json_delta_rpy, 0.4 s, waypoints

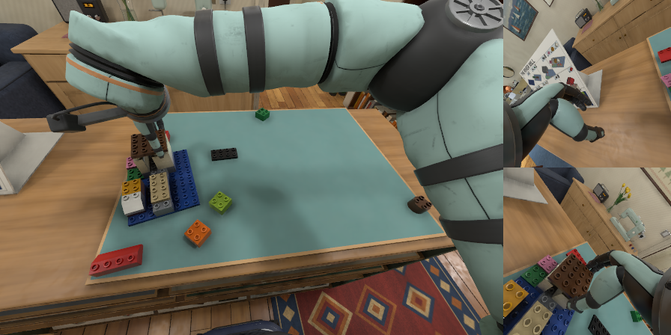R 549 129 85, 0 2 -100, 97 24 1, 60, tips 13 4 105, 18 76 106, 4 76 105. L 437 322 152, 0 0 -100, -77 -64 0, 44, tips 12 -11 104, 18 -67 105, 3 -67 105. Base. Head -9 32. Camera 253 -4 343, 62 -13 -77, -14 -99 6

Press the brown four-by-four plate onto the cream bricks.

{"right": {"position": {"x": 0.2, "y": 0.8, "z": -2.7}, "rotation": {"roll": 0.2, "pitch": 0.0, "yaw": 0.0}, "grip": 0.56, "thumb": {"thumb_x": 0.1, "thumb_y": 6.5, "thumb_z": 0.6}, "index": {"index_x": -0.1, "index_y": -4.3, "index_z": 0.3}, "middle": {"middle_x": 0.0, "middle_y": -2.0, "middle_z": -0.2}}, "left": {"position": {"x": 0.0, "y": -0.3, "z": 0.2}, "thumb": {"thumb_x": 0.1, "thumb_y": -0.1, "thumb_z": 0.0}, "index": {"index_x": 0.0, "index_y": -0.2, "index_z": 0.0}, "middle": {"middle_x": 0.0, "middle_y": -0.1, "middle_z": 0.0}}, "base": {"forward": 0.0, "left": -0.1, "turn_left": 0.0}}
